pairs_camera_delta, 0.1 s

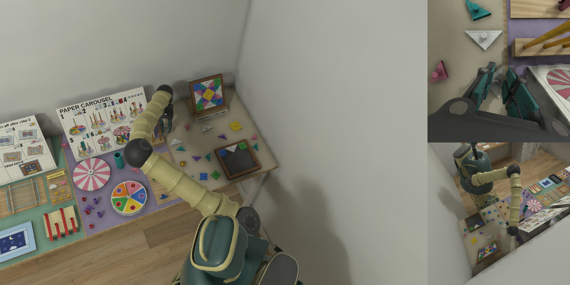R -261 -81 1910, -7 72 69, -99 3 -13, 25. Base. Camera 2452, 10 -51 -85

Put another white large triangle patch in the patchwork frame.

position x=+0 y=+1 z=+3 rotation rx=+0.1 ry=+0.0 rz=+0.0 | base forward=+0 left=+0 turn_left=+0.0
